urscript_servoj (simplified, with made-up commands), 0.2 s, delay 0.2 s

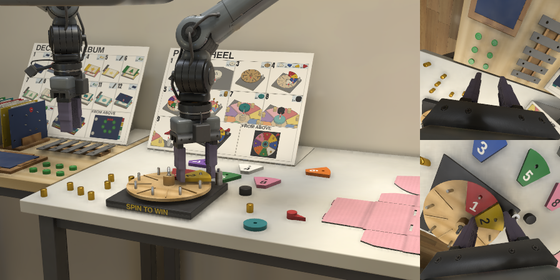R joints 81 9 -126 106 -56 -18 -41, 310 -43 49, 0 0 -100, 72 -70 0, 57. L joints 88 59 -120 113 -61 -13 60, 379 321 109, 0 0 -100, 99 17 0, 38. Torso joints 597. Base. Camera -765 -542 421, 89 39 -24, 40 -92 -1
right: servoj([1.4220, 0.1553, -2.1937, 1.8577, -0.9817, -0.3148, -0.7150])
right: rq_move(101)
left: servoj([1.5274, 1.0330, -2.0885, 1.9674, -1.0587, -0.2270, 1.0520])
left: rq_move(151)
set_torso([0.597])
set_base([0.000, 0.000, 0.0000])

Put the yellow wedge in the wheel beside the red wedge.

right: servoj([1.4124, 0.1527, -2.1987, 1.8477, -0.9759, -0.3197, -0.7211])
right: rq_move(60)
